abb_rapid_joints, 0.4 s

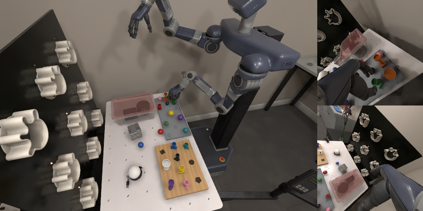R joints 23 110 -35 56 72 -109 3, 552 -152 571, 0 0 -100, 85 52 0, 96, tips 15 -12 123, 21 106 124, 4 106 125, -13 107 122, -28 104 102. L joints -88 22 32 92 -41 -87 49, 355 -119 67, 0 1 -100, -100 1 0, 35, tips 15 -22 124, 23 -72 125, 6 -72 125, -10 -41 66, -22 -39 59. Torso joints 617. Base. Camera 605 750 881, -10 -70 -70, -99 17 -3
T_ROB_R: MoveAbsJ [23.0,110.4,-34.8,55.9,72.4,-109.4,2.5], vmax, fine, tool0;
T_ROB_R: g_MoveTo 96.0;
T_ROB_R: Set_thumb [15.0,-12.0,123.1];
T_ROB_R: Set_index [21.1,105.6,124.2];
T_ROB_R: Set_middle [4.0,106.2,125.3];
T_ROB_R: Set_ring [-12.5,106.7,121.6];
T_ROB_R: Set_little [-28.1,104.4,102.2];
T_ROB_L: MoveAbsJ [-87.7,21.8,31.8,92.0,-41.2,-86.8,48.6], vmax, fine, tool0;
T_ROB_L: g_MoveTo 34.9;
T_ROB_L: Set_thumb [15.1,-21.7,124.1];
T_ROB_L: Set_index [23.3,-71.7,125.0];
T_ROB_L: Set_middle [5.7,-71.6,125.2];
T_ROB_L: Set_ring [-10.0,-40.5,65.8];
T_ROB_L: Set_little [-21.7,-39.2,59.4];
Set_torso [616.9];
Set_base [0.0,0.0,0.0];

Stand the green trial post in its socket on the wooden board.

T_ROB_R: Set_thumb [14.9,-11.9,123.1];
T_ROB_L: MoveAbsJ [-87.8,20.2,31.7,90.2,-40.5,-84.5,50.8], vmax, fine, tool0;
T_ROB_L: g_MoveTo 34.8;
T_ROB_L: Set_thumb [15.2,-21.6,124.2];
T_ROB_L: Set_index [23.2,-71.8,125.0];
T_ROB_L: Set_ring [-10.0,-40.6,65.9];
T_ROB_L: Set_little [-21.3,-39.1,58.7];
Set_base [0.1,0.0,0.0];
